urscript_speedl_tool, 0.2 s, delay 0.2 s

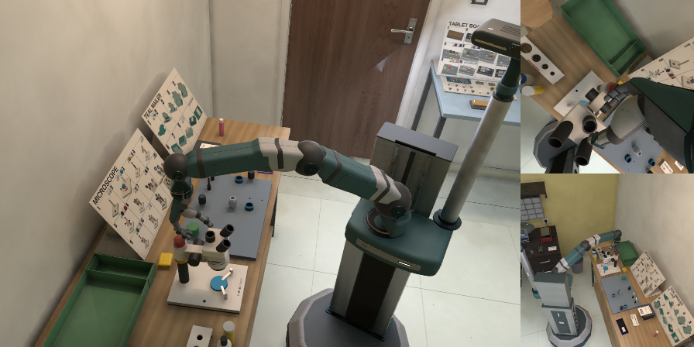R -148 1035 913, 64 76 -5, -76 64 8, 72, tips 15 3 124, 24 90 126, 7 90 125. Base. Camera 1321, 2 66 75, 100 -4 0

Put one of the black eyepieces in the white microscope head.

speedl(in_tool([-0.114, -0.027, -0.138, -0.24, 0.08, 0.04]), a=5)
rq_move(133)
set_thumb([0.000, 0.034, 0.000])
set_index([0.000, -0.035, 0.000])
set_middle([0.000, -0.035, 0.000])
set_base([0.000, 0.000, 0.00])
